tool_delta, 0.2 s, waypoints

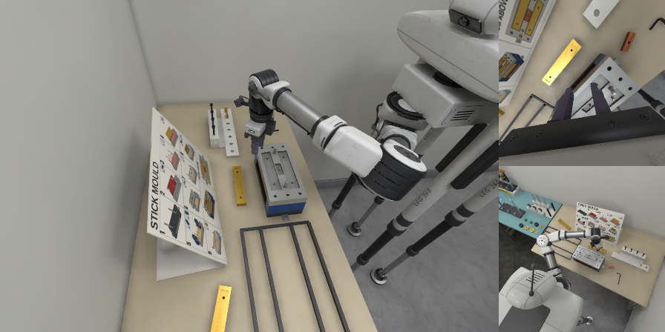R 56 545 579, 1 100 0, 46 0 89, 33. Base. Camera 1564, 4 74 67, 100 -5 0

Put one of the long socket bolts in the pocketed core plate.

R557519499500502468500 B500500500
